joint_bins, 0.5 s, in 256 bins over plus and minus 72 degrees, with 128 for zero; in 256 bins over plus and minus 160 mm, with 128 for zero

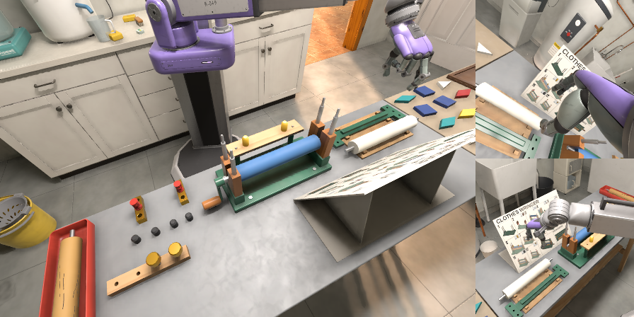R joints -63 97 213 -25 -69 43, 456 674 252, 0 -1 -100, 92 40 0, 65, tips 15 7 122, 24 87 123, 7 87 123, -8 32 78, -18 32 70. Torso joints 654. Base. Camera 991 240 586, -65 -4 -76, 2 100 -7

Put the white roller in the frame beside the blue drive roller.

124 117 152 124 136 137 178 128 128 128 128 128 128 128 128 128 128 128 128 128 128 128 128 128 128 128
